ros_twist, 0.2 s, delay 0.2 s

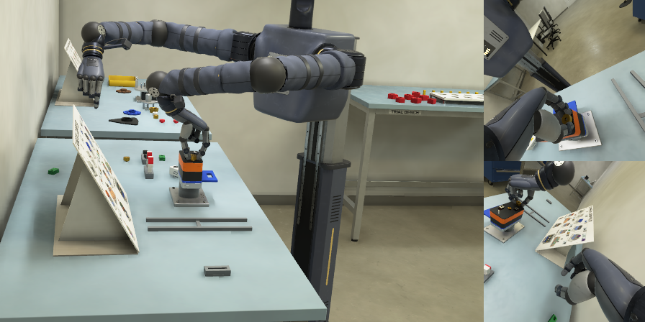R 579 -288 1088, 0 0 -100, 45 89 0, 10, tips 16 29 125, 15 65 125, 7 44 74, -10 40 66, -21 39 60. L 440 40 997, 0 -1 -100, 98 -19 0, 13, tips 16 -32 124, 24 -60 125, 6 -61 126, -10 -43 56, -22 -42 51. Base. Camera 1466 1549 1490, -60 -75 -27, -79 60 8

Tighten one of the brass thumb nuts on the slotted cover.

right_twist: {linear: {x: 0.000, y: 0.000, z: 0.000}, angular: {x: 0.00, y: 0.00, z: 0.00}}
right_gripper: {position: 0.011}
right_thumb: {thumb_x: 0.000, thumb_y: 0.000, thumb_z: 0.000}
right_index: {index_x: 0.000, index_y: 0.000, index_z: 0.000}
right_middle: {middle_x: 0.000, middle_y: 0.000, middle_z: 0.000}
right_ring: {ring_x: 0.000, ring_y: 0.000, ring_z: 0.000}
right_little: {little_x: 0.000, little_y: 0.000, little_z: 0.000}
left_twist: {linear: {x: 0.000, y: 0.000, z: 0.000}, angular: {x: 0.00, y: 0.02, z: -0.09}}
left_gripper: {position: 0.000}
left_thumb: {thumb_x: 0.000, thumb_y: 0.000, thumb_z: 0.000}
left_index: {index_x: 0.000, index_y: 0.000, index_z: 0.000}
left_middle: {middle_x: 0.000, middle_y: 0.000, middle_z: 0.000}
left_ring: {ring_x: 0.000, ring_y: 0.000, ring_z: 0.000}
left_little: {little_x: 0.000, little_y: 0.000, little_z: 0.000}
cmd_vel: {linear: {x: 0.000, y: 0.000}, angular: {z: 0.00}}
